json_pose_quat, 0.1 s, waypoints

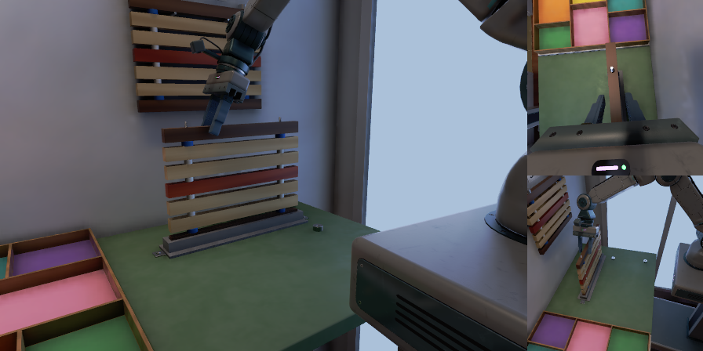R 619 219 256, -5 42 -91, 99 11 0, 38. Base. Camera -103 461 315, 87 -45 -21, -46 -89 -1
{"arm": {"position": [0.619, 0.219, 0.256], "rotation": [0.161, -0.650, -0.729, -0.145], "gripper": 0.038}, "base": [0.000, 0.000, 0.000]}

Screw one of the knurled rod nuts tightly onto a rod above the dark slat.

{"arm": {"position": [0.619, 0.219, 0.266], "rotation": [0.163, -0.650, -0.728, -0.147]}}
